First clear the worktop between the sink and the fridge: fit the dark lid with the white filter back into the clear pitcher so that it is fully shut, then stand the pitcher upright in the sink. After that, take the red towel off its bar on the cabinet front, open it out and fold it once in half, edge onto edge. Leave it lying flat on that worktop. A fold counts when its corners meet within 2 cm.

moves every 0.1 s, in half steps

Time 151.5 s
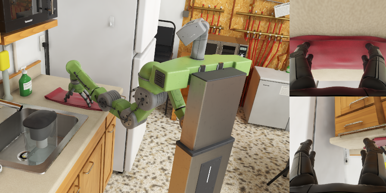C524 R513691693435561544444500417126t518426647i518574647m482574647r482426647e590703620 L420699648506596526403500524126t519578644i518422644m482422644r482578644e473663586

L498484493
L497470497
L494454501
L493446499
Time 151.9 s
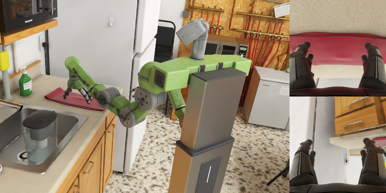C524 R513691693435561545444500417126t518426647i518574647m482574647r482426647e590703620 L419692648506596526403500524126t519578645i518422644m482422644r482578644e472659586

L494450501
L494466501
L498482499
hold
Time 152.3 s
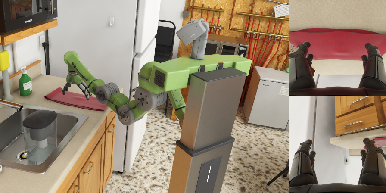C524 R513691693435561545443500418126t518426647i518574647m482574647r482426647e590703620 L417686648506596526403500524126t519578645i518422644m482422644r482578644e470653587

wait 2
L503498500
hold
L500498500502498501500t500494502i500504502m500505502r500495502
L496496502503494503500i500510502m500511502r500489502
L491492505506490505500i500510502m500510502r500490502
